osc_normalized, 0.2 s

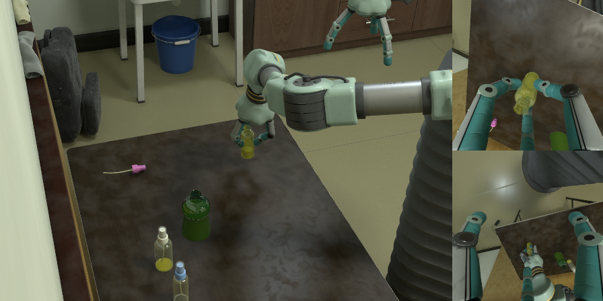R 390 -23 350, 0 0 -100, 0 100 0, 142, tips 0 -82 147, 71 41 147, -71 41 147. L 605 115 90, 17 -11 -98, -98 -15 -16, 28, tips 0 20 146, 18 -10 146, -22 -13 146. Camera 43 1376 1146, 35 -70 -62, -89 -46 2

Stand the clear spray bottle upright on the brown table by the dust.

[0.000, 0.000, 0.000, 0.000, 0.000, 0.000, -1.00, 0.000, 0.000, 0.000, 0.000, 0.000, 0.000, 0.000, 0.000, 0.000, -0.011, -0.023, -0.099, 0.024, -0.017, -0.054, 0.82, 0.000, 0.000, 0.000, 0.000, 0.000, 0.000, 0.000, 0.000, 0.000]
